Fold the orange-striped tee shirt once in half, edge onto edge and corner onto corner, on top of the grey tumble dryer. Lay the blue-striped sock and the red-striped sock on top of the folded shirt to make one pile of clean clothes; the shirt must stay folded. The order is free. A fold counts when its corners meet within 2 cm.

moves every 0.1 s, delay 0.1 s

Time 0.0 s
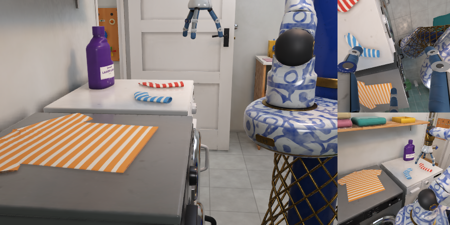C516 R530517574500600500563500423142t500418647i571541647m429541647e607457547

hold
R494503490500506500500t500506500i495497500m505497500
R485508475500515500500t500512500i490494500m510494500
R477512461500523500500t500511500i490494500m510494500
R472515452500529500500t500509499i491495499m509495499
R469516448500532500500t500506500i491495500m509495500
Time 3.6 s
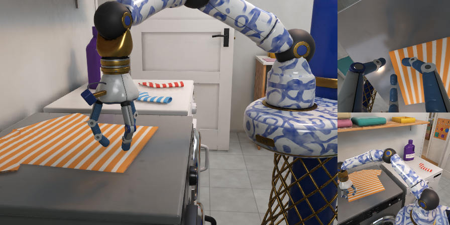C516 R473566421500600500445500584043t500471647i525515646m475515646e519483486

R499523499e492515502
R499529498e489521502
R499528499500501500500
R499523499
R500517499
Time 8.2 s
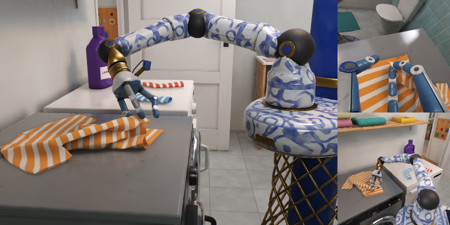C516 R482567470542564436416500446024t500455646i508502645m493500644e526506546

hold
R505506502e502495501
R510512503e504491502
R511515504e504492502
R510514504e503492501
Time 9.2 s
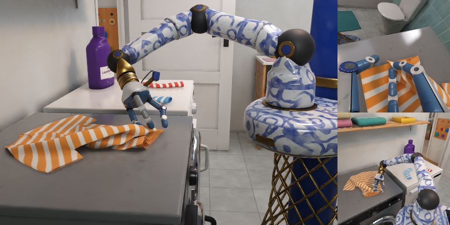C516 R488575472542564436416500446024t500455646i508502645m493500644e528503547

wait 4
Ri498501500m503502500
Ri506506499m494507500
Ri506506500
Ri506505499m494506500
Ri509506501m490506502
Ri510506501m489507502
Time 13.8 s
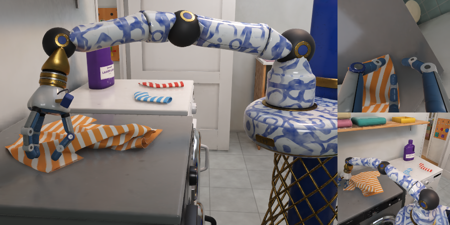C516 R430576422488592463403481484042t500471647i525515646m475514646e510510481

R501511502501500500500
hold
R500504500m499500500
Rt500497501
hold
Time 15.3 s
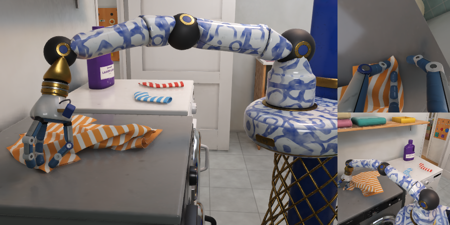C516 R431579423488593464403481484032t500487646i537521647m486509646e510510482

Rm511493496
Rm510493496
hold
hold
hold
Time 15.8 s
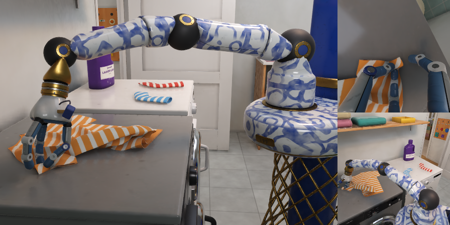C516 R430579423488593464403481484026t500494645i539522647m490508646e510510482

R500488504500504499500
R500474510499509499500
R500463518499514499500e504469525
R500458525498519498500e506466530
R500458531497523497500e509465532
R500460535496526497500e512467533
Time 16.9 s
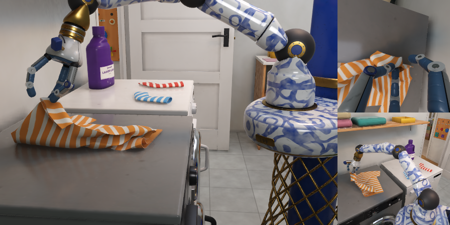C516 R429545453467590470420491560025t500494645i539522647m493509646e523477511

R501488550490531498500e522480528
R502495550489531498500
R504501550487530499500
R507507549486530500500
R509513550485530500500
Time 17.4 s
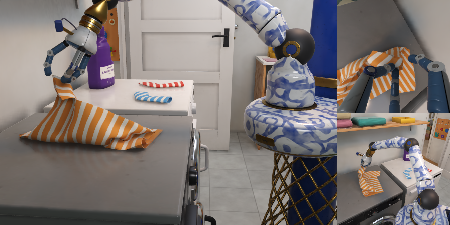C516 R430542480453584474466510593025t500494645i539522647m493508646e535467525

R508517549485529500500
R507520548484528500500
R504524543483527501500
R501528539483525501500
R498530530485521501500
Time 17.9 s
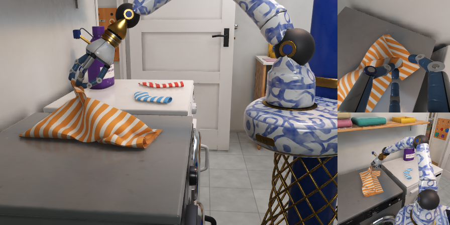C516 R433552505439576478516539591025t500494645i539522647m493508646e542466533

R495529523487518501500
R495524516490514501500
R496518511493510501500
R498510505
hold
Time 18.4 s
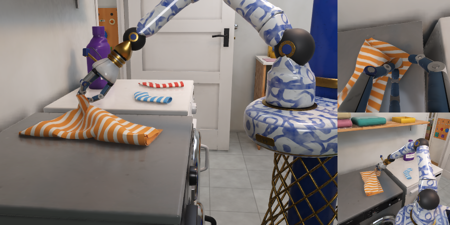C516 R431565515433571480538556574025t500494645i539522647m493508646e538472537

R500500500
R500500500500501500500
hold
R500499500
hold
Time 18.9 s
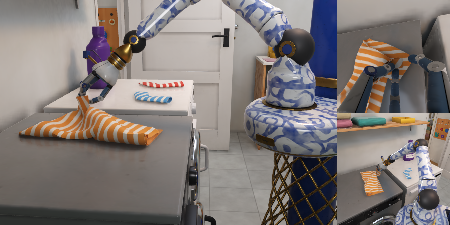C516 R431565515432571481538556573025t500494645i539522647m493508646e538472537

hold
hold
R500499500
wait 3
R496507507
R493515514
R491518518
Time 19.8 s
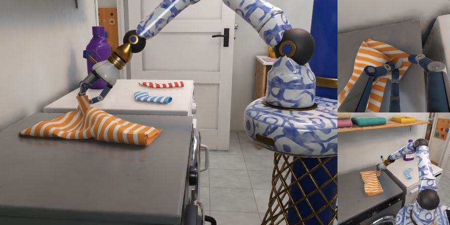C516 R429567517432571481538556574025t500494645i539522647m493508646e537475539

R492517517
R493515514
R494512512500500501500
R497506507
hold
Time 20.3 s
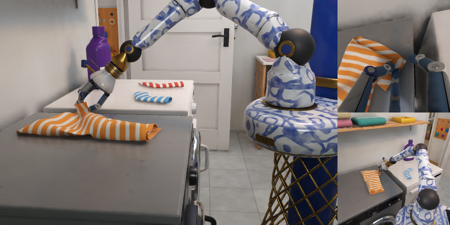C516 R426575525432571481538556573025t500494645i539522647m493508646e535483544

hold
hold
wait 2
Rt500490501m490501500
Rt500490499m491501499
Rt500489500
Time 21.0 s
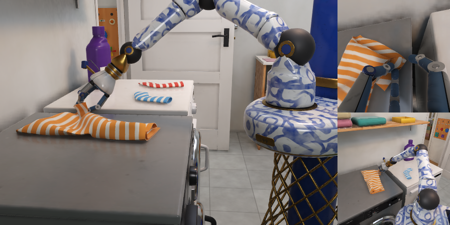C516 R426575525432571481538556573032t500488645i539522647m488508645e535483544

Rt500486501m491504500
Rt500483502m490505501
Rm489506502
Rm491505501
hold
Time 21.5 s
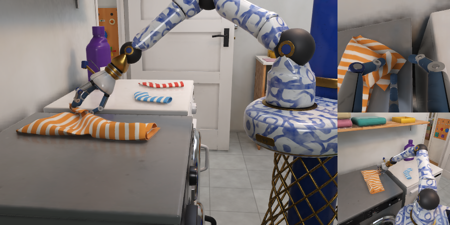C516 R426575525432571481538556573054t500469646i539522647m475514646e535483544

hold
hold
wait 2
R505489501t500502500i498499500m501500500
R509477502501499499500i493496500
R506470502505497495500t500502500i490494500
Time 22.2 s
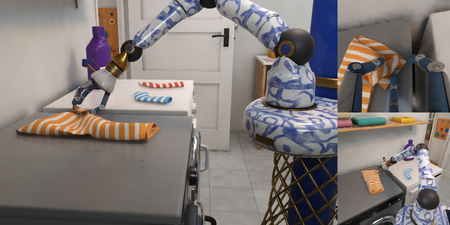C516 R428570525432571481538556574053t500469646i537521647m474515646e537480544

R499472500510494490500i490494500e499483481
R490479497514491486500t500504499i495497499m505497499e487496479
R484486497517490484500t500515495i485492494m517490493e476512480
R480493497517489483500t500500501i497498500m500500501e469526480
R480496497516489483500t500495502e464536477
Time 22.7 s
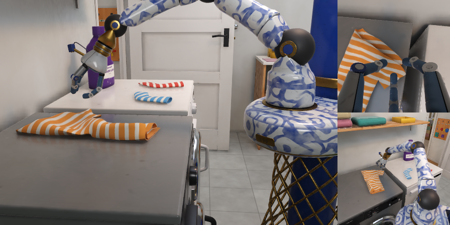C516 R423561525454588492534526590027t500479644i522513644m484510643e529481534

R481496496514489484500e463543472
R483497496512490486500e462547462
R489500497508494489500t500499500m498501500e471541463
R496502498504498495500e486521480
hold
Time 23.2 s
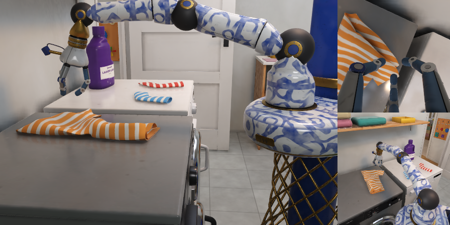C516 R416560524475597502524504597043t500470647i526514646m475515647e514500520

hold
hold
hold
R506504502497512497500t500504500i497499500m503498500
R512509505494524495500t500504499i496498499m504498499
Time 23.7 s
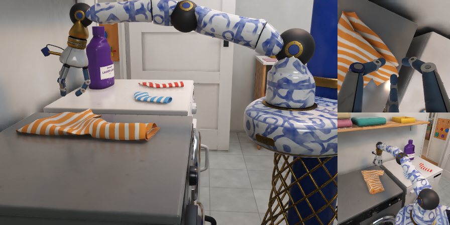C516 R418561524476597503531504595042t500471647i525514646m475515647e514501520

R514511506493528494500t500510496i488493495m512493495
R515510506493529494500t500501500i499500500m501499500
R514510505494530494500t500506499i494497498m507496498
R514511505495530493500t500496502i504503503m496503503
R515514505496529493500
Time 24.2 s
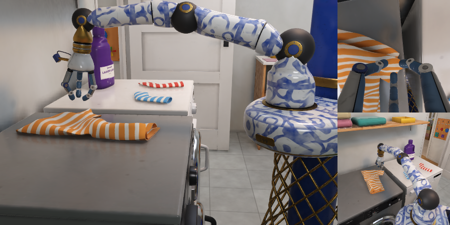C516 R425567527488599502576508564026t500478645i518511645m482510645e514502522

R514517505497528494500t500496501
R510521504498521495500
R506524503499512497500m499500500
R503521501500505499500
R502515501500502500500
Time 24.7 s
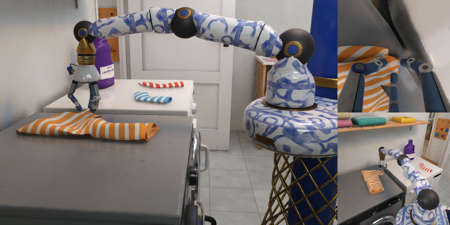C516 R430578529496600501593504536035t500474646i522513647m478513647e514506524

R500508500
hold
Rm499501501
Rm498501501
Rt500509500i510505500m507496501
Rt500512500m508495500
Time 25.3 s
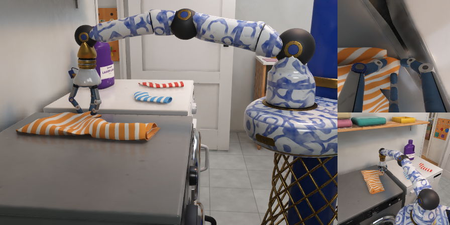C516 R430579529496600501593504535034t500476646i523514647m480512646e514506524

Rt500513500i509505500m509495500
Rt500515498m510494498
Rt500514496m511494497
Rm511494496
hold
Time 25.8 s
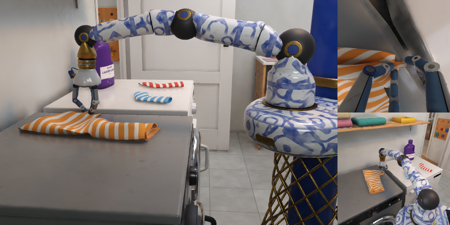C516 R430579529495600501593504535021t500493645i532518647m491507646e514506524

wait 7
R498491499500498500500
R494481498501496502500
R486478496502492506500
R479481494503488508500
R477487493503488508500m508493495
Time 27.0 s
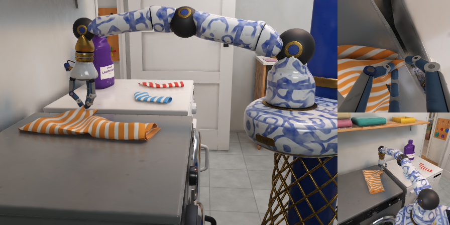C516 R425571527488599502588509546021t500494645i532519647m492508646e513505521

R480493494503490507500
R488496497503494504500
R496498499501498502500
hold
hold
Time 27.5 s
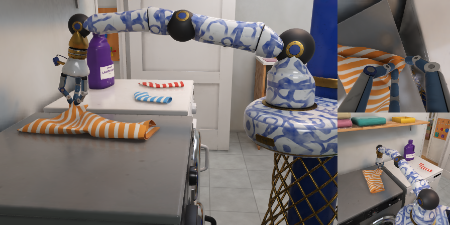C516 R419570526482598504583513554020t500494645i532519647m492508646e512507517

hold
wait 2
R500500500
R500501500
R500507500
R501514500
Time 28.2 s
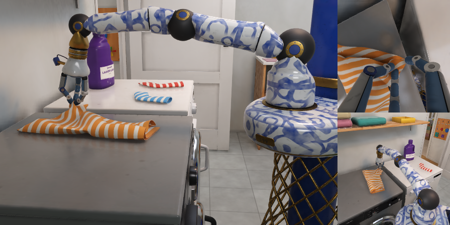C516 R419570526481598504583514554020t500494645i532519647m492508646e512507518

R501516501
R501513501
R501508500
R501503500
hold
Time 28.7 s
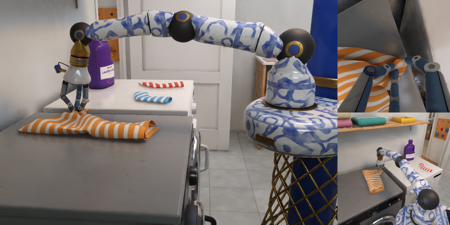C516 R419576526482598504583514554020t500494645i532519647m492508646e512508520

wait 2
Rt500494501m494500500
Rt500489500m492502499
Rt500489500m491502500
Rt500487501m490505501
Rt500489502m491505502
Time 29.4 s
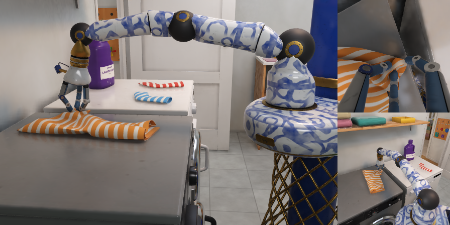C516 R420576526481598504583514554032t500483645i532519647m485509645e512508520

Rt500492501
Rm497502500
hold
hold
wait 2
R500486500t500494500i495497500m495503500
